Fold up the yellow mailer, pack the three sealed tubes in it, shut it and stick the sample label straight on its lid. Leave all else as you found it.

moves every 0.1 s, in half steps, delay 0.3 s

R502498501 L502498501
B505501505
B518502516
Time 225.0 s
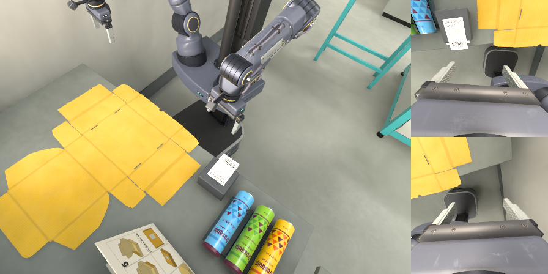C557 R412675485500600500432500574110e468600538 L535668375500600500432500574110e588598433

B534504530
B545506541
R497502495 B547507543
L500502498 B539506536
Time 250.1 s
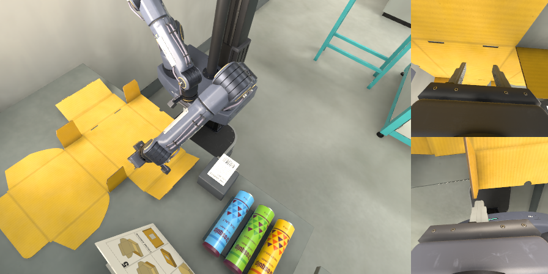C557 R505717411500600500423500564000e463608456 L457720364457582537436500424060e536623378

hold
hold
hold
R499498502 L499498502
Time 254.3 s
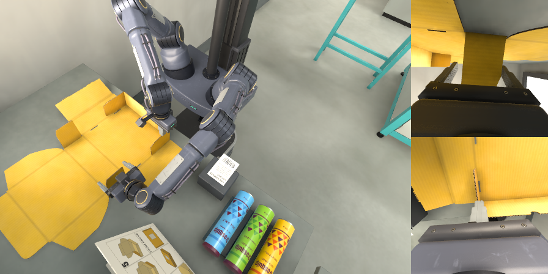C557 R482708383500600500423500564000e453617449 L439712341432547557436500423099e529657361

L532466537509500512500
L536464545514500513500
L536466545514500515500
L539472548514502513500
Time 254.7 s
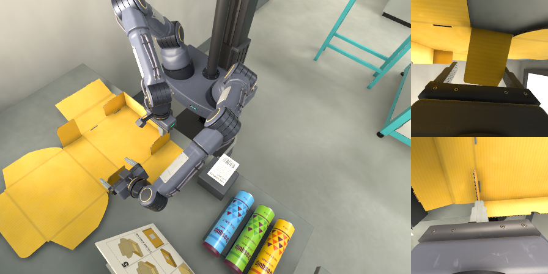C557 R482708383500600500423500564000e453617449 L442708344430543557437499423100e533653361

L539480550511502512500e553484497
L540486552511502510500
L542496553508502508500
L542504551508502506500
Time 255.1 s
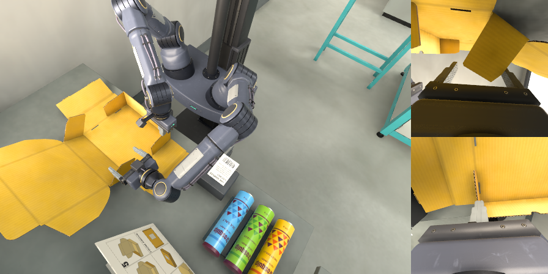C557 R482708384500600500423500564000e453617449 L450702352426530560437500423100e544646361

L542512551
L539520548504502501500
L536524545
L530526536
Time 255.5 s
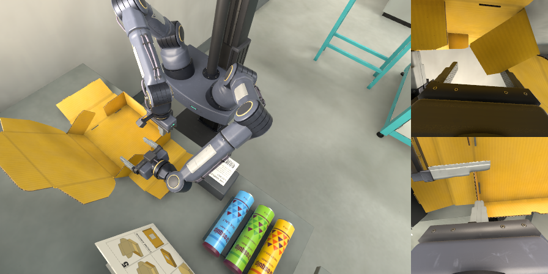C557 R482708384500600500423500564000e453617449 L458701362424522562437499423099e555643361

L518518524
L509510512501500498500
hold
hold
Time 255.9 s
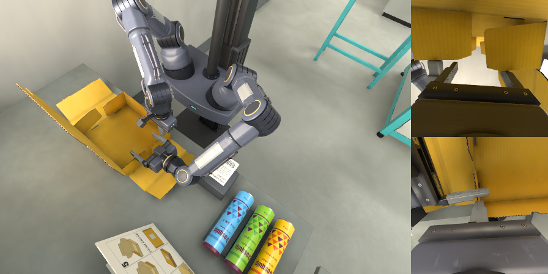C557 R482708384500600500423500564000e453617449 L464705370425520562436499423099e560641361

R503500505
R506484507
R507470504
R502464508498500499500 L500502502500500498491
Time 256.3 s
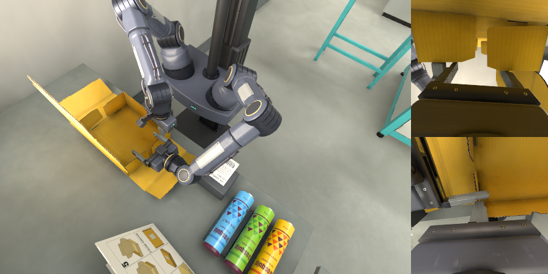C557 R482708384500600500423500564000e453617449 L465705371425521562436500423099e561641361

R470458520494500493500 L501508504
R433452535491500488500 L501512506500500500489
R409462548488500486500 L501512506
R406480554489500488500e439484587 L501508504
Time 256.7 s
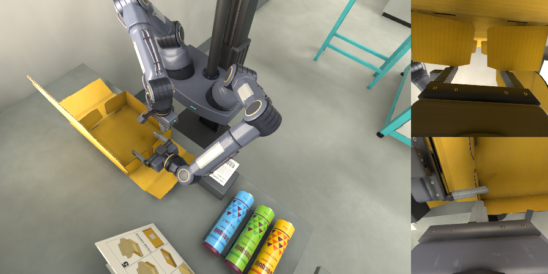C557 R483702385501600499423501564000e454615451 L465705371425521562436500423099e561641362

R405490557491500488500 L503508503500500498500
R403492557491500488500
R407494556491500490500
R405496557491500490500 L503508503
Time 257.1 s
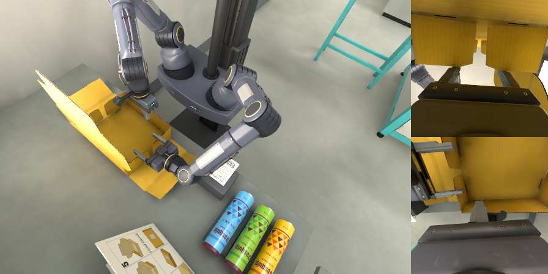C557 R464696394510599491424513563000e443610468 L465706371424520562436500423088e561642361

R405498557491500490500
R405498557491500490500
R403500559491500490500
R403502559493500489500
